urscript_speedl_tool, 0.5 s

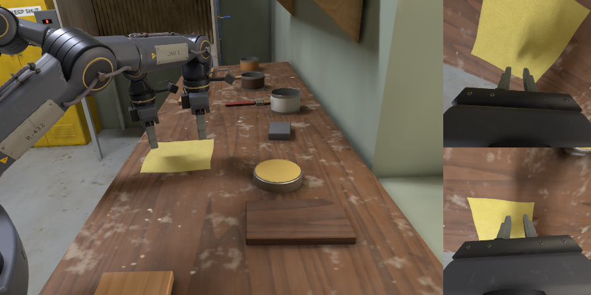R -80 340 806, 0 100 0, 14 0 -99, 26. L -228 373 837, 2 100 3, 35 2 -94, 26. Camera 430, -3 44 90, 100 7 0

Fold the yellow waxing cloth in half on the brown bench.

speedl(in_tool([0.016, -0.065, 0.096, 0.00, 0.01, 0.26]), a=5) # right
rq_move(196) # right
speedl(in_tool([-0.020, -0.027, 0.041, -0.05, -0.05, 0.63]), a=5) # left
rq_move(196) # left
